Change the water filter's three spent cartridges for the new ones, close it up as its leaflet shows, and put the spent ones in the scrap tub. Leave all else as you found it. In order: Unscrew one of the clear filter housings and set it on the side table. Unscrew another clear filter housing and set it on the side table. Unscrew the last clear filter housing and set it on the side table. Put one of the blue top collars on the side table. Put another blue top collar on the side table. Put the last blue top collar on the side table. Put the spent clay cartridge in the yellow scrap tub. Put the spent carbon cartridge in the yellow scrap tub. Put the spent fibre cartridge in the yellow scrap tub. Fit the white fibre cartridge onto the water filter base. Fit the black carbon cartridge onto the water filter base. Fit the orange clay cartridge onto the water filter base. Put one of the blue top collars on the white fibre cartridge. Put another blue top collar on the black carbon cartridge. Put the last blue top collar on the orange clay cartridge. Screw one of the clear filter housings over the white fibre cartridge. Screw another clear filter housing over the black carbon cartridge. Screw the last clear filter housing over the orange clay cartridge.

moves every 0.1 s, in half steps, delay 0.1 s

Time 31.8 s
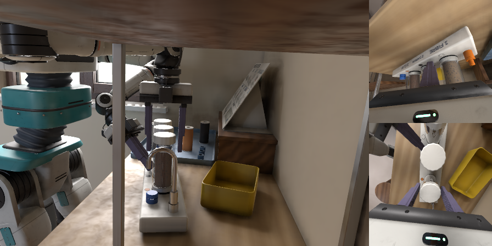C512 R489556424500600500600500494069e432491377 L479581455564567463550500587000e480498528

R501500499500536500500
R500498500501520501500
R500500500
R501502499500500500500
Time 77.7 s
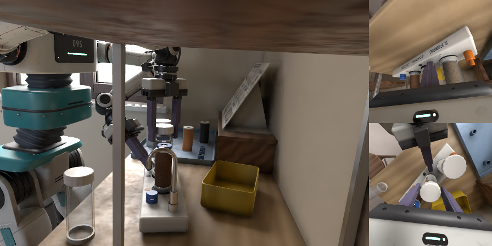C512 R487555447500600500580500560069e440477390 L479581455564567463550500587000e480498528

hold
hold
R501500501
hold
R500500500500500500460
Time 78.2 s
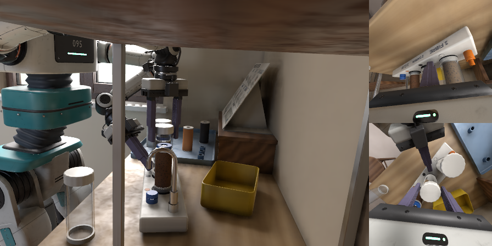C512 R487555447500600500582500557069e440477390 L479581455564567463550500587000e480498528

R501500499500500500460
R501500499500500500460
hold
R501502501500500500460
R501502501500500500490
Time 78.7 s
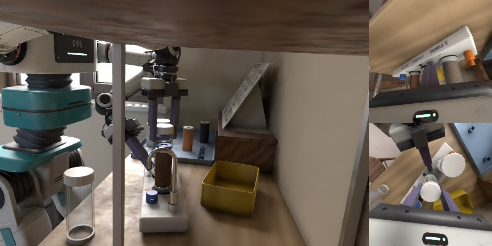C512 R487555447500600500582500557058e440477390 L479581455564567463550500587000e480498528

R501502501500500500490
R501502501500500500490
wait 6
R501502501500486500500
R501502501500472500500
R501502501500456500500
R501502501501442501500
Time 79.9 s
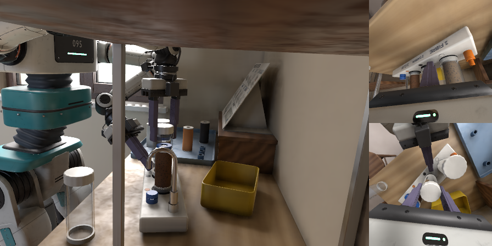C512 R487555447500600500576500565058e440477390 L479581455564567463550500587000e480498528

R500502500501426501500e499504499
R500500500501414501500
R500500500501408501500
R500500500501408501500
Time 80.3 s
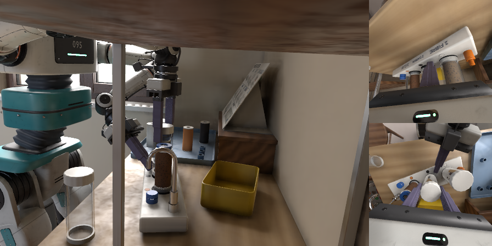C512 R487555446500600500532500595058e440478389 L479581455564567463550500587000e480499528

R501498499500408500500e501504499
R501498499500408500500
R501498499500408500500
R501498499500410500500e500504500
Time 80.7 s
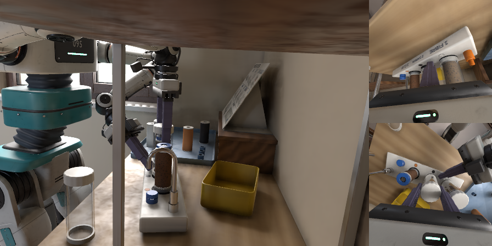C512 R487555446500600500464500593058e440480389 L479581455564567463550500587000e480498528

R501496499500422500500
R501496499500436500500
R503496500499450501500
R503496500499464501500
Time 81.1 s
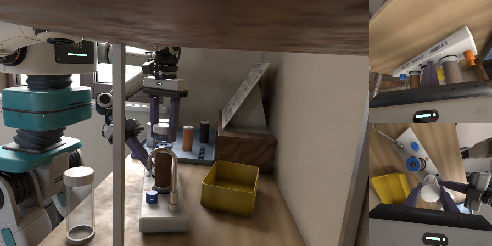C512 R487555446500600500418500557058e440482388 L479581455564567463550500587000e480499528

R503496500500482500500
hold
hold
R503496500500486500500
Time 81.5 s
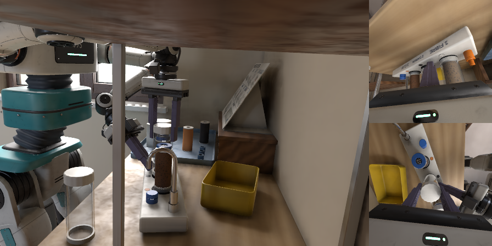C512 R487555446500600500409500542058e440482388 L479581455564567463550500587000e480499528

R503496500500472500500
R503496500500456500500e500492503
R503496500500442500500
R504496499500424500500
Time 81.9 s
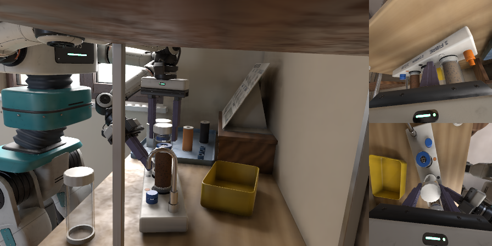C512 R487554446500600500404500528058e440482388 L479581455564567463550500587000e480499528

R504496499500414500500
R504496499500420500500
R504496499500432500500e501498501
R504496499500448500500
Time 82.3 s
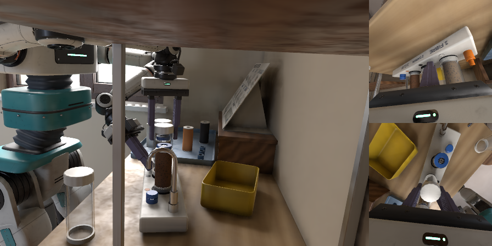C512 R487554447500600500406500465058e440484388 L479581455564567463550500587000e480499528

R501500499499464499500
R499502501499482499500
R500500500500494500500
hold
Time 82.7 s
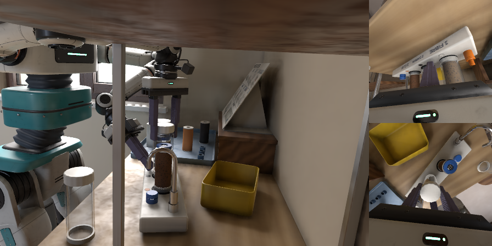C512 R488554446501600500420500440058e440484388 L479581455564567463550500587000e480498528

hold
R500490500
R500480500
R500466500
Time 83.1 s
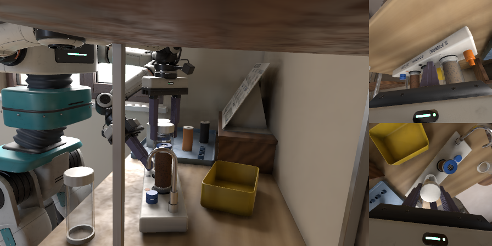C512 R488553446500600500420500440058e440483388 L479581455564567463550500587000e480498528

R500454500
R501446501
R501446504
R501448501e497470508
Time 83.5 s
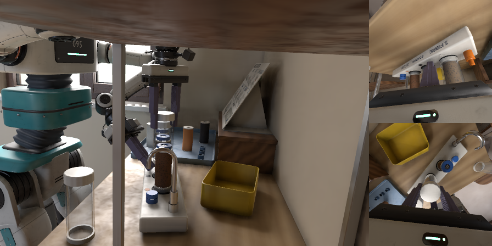C512 R488544447500600500420500440058e439479389 L479581455564567463550500587000e480498528

R500448500
R499446499
R500446500
R500446500
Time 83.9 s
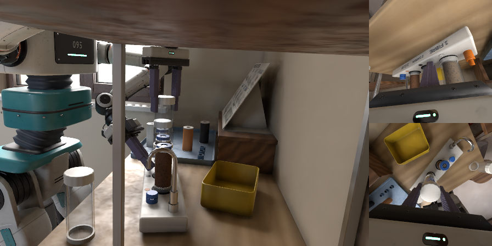C512 R487532447500600500420500440058e439474390 L479581455564567463550500587000e480499528

R499446501
R500452500500502500500 L496502504
R500460497500504500500e494474506 L492490506
R497476492500510500500 L486470509
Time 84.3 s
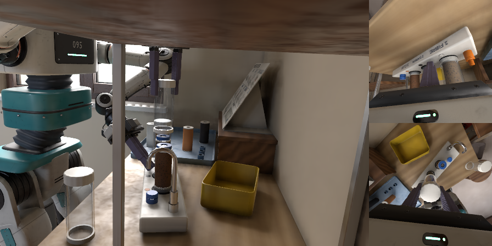C512 R487521447500600500420500440058e438469392 L478581456564567463550500587000e480498528

R491488489500514500500 L479450510
R486498483500520500500 L472436517
R483500480500526500500 L472428523503500503500
R480500477500530500500 L477438528504500507500
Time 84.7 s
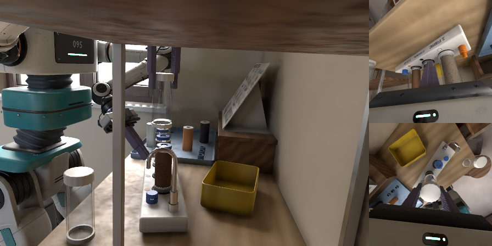C512 R485517444500600500414500449058e436466390 L474572458563568463550500586000e481493529

R477498477499530501500 L485452533507500513500
R477500475499532501500 L490464538511500517500
R477502475500532500500 L495470545513500521500
R477502472501532501500 L496470550514500525500
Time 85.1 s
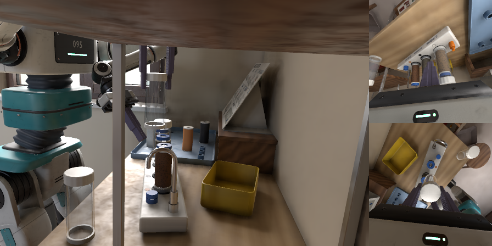C512 R481517439500600499404500470058e432466384 L470560465557575467550500586000e482483537

R479500473500532503500e474494475 L495468554517500528500
R477500475499534501500 L493466555519500530500
R477500475500534500500 L493466558519500530500
R477500475500532500500 L495466559517502528500
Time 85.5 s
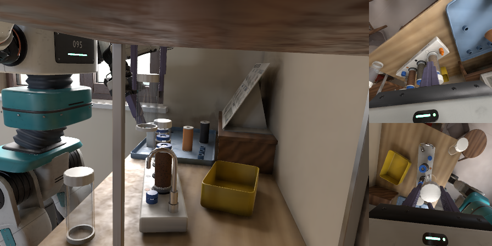C512 R476518433500600500400500495058e427465379 L469553477540589477551500586000e480474555

R477500475499532501500 L495468559517502528514
R476500476499532501500 L493472566516500527508
R476500476500532500500 L495476576514500523515
R479498476500532500500 L498482588513500518500
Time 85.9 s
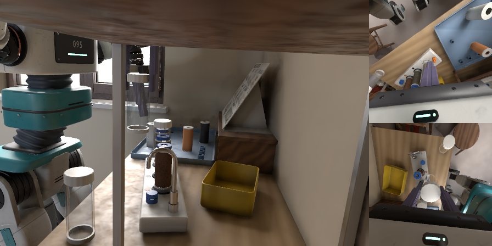C512 R471518428500600499402500520058e421466373 L467546491520597487552501586000e476471570

R479498476500532500500e472494480 L500490596510500516512
R477498475499532501500 L503498602509500511500
R477498475499532501500 L503504602507500507513
R476500476501534501500 L502506600506500506500
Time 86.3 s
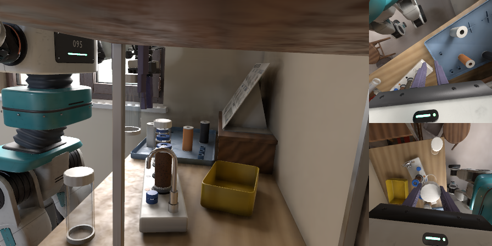C512 R466518422500600499410500544058e415465369 L467543511508599494552501585026e467475590

R476500476501534501500 L503504599506502506510
R477498475500532500500 L505506598506502506500
R477498475499532501500 L503508593506500506511
R477500475499532501500 L503514579507500504500
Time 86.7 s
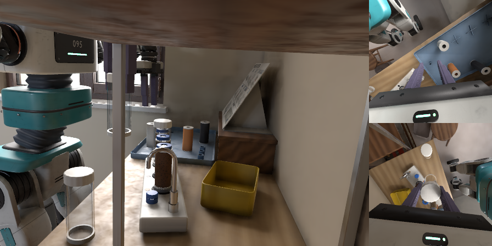C512 R461518417500600500424500565058e409466365 L468544532504600496553501585046e450483608

R477500475500532500500 L503522565506500503510
R477500475500532500500e465500485 L502534547506500503500
R477502475500530500500 L500544531503500503503
R482510479500526500500 L501552516
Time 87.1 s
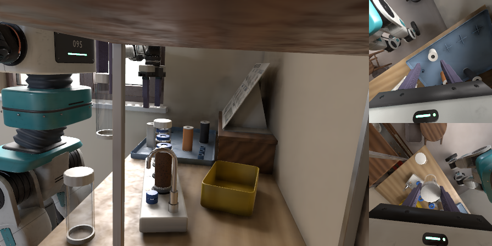C512 R455518411500600500442500582058e402467361 L468549546500600499553501585067e438489616

R486522483499522501500 L501554504
R489538486499518501500 L501542499
R491552489500514500500 L501528501
R493570493
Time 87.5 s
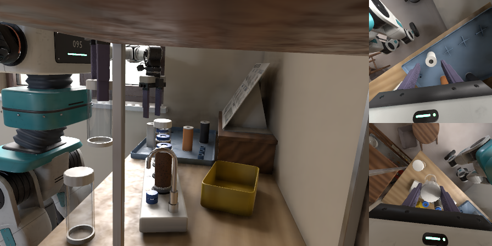C512 R452523407500600499457500590058e397470359 L468559548500600499553501585070e437491617

R497586497500504500500 L500502500
R499596499e497530492
R500598497
R500594497
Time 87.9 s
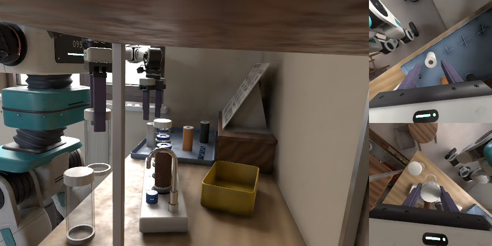C512 R451541406499600499461500592058e396476356 L468561548500600499553501585070e436491617

R500590500
R500574500
R500554500
R500534500e503506500
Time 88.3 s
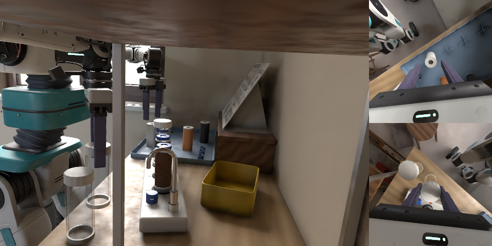C512 R451560406499600499461500592058e397484355 L468561548500600499553501585070e437491617

R500522503
R500514503
R499508501
R500504500
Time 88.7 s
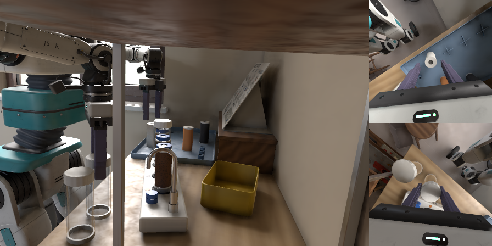C512 R451567406500600499461500592058e398485356 L468561548500600499553501585070e437491617

hold
hold
R500502500500500500514
hold
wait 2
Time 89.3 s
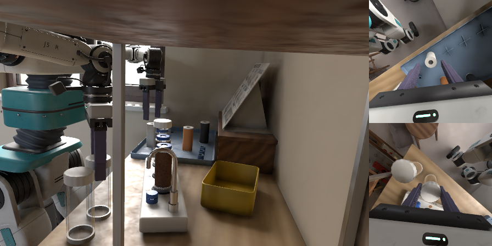C512 R451567406500600499461500592058e398485356 L468561548500600499553501585070e437491617

hold
hold
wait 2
R501492501
R501480501
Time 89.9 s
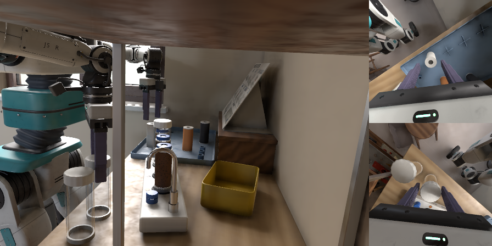C512 R451567406499600500461500592072e398485356 L468561548500600499553501585070e437491617

R500460500
R501444499
R501426501
R500416503e494466503
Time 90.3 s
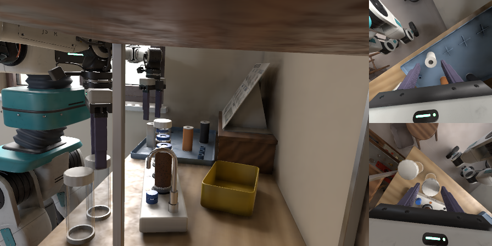C512 R451557406500600500461500592072e397483355 L468561548500600499553501585070e437491617

R506422508500504500500
R510438516500510500500
R514458525501516501500
R519474532501520501500
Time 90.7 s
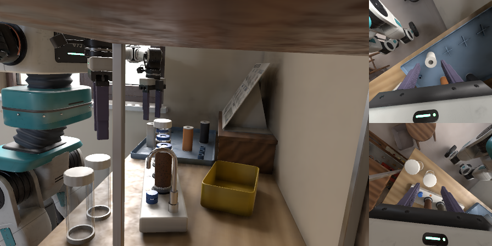C512 R453542409500600500466500594072e398476357 L468561548500600499553501585070e437491617

R524488544500524500500
R528498554500528500500
R531500559500532500500e558476538
R533498561500534500500
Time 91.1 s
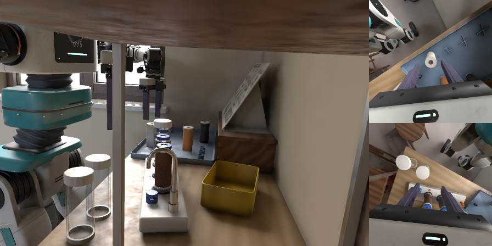C512 R458539419499600500485500599072e408472362 L468561548500600499553500585070e437491617

R533496558500534500500
R533496558501532499500
R531498559501532499500
R531500562501534499500
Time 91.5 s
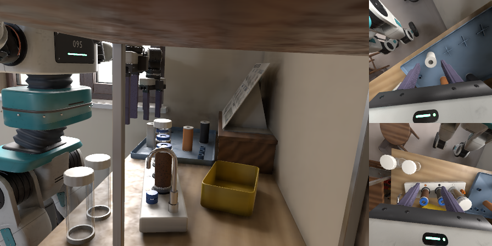C512 R465538430499600500507501600072e420468371 L468561548500600499553500585070e437491617

R534500562501534499500e544482552
R536498561500532500500
R534498559500532500500
R533500558501534499500
